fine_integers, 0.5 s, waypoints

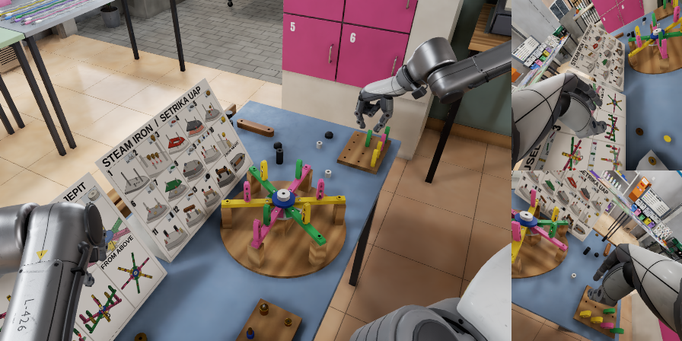R 637 -199 194, 0 0 -100, 83 55 0, 10, tips 16 32 134, 17 69 135, 7 48 80, -11 43 71. L 484 532 244, 0 0 -100, -92 40 0, 32, tips 15 -27 134, 25 -75 135, 7 -75 135, -11 -44 71. Base. Camera -8 464 804, 68 -34 -66, -46 -89 -2
63706,-19887,19351,-14896,-27659,-49,956,1557,3230,13398,1684,6859,13531,718,4752,8026,-1071,4342,7110,48352,53238,24369,-17196,26274,-32,3223,1461,-2654,13417,2535,-7478,13508,675,-7515,13540,-1080,-4358,7137,0,0,0

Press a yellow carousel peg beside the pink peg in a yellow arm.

65601,-26089,13689,-14931,-27675,37,956,1583,3235,13401,1695,6775,13537,715,4757,8040,-1072,4374,7040,48381,53204,24397,-17190,26262,-35,3211,1439,-2577,13417,2534,-7399,13507,672,-7558,13539,-1078,-4358,7146,-7,21,-3
